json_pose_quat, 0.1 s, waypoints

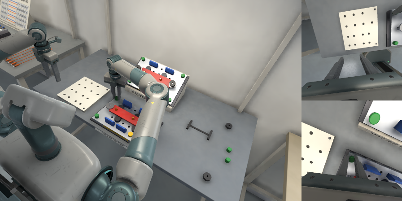R 589 204 46, 0 0 -100, 26 -97 0, 23. L 399 493 186, 0 0 -100, 0 -100 0, 66. Base. Camera -45 -347 867, 64 31 -71, 52 -85 9
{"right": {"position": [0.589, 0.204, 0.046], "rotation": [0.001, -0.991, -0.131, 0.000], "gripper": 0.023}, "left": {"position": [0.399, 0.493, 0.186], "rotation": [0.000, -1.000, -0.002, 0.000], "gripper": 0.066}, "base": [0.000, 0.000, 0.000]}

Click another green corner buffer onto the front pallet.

{"right": {"position": [0.589, 0.204, 0.045], "rotation": [0.001, -0.992, -0.127, 0.002], "gripper": 0.033}, "left": {"position": [0.399, 0.493, 0.185], "rotation": [0.001, -1.000, 0.000, -0.001]}, "base": [0.000, 0.001, 0.000]}
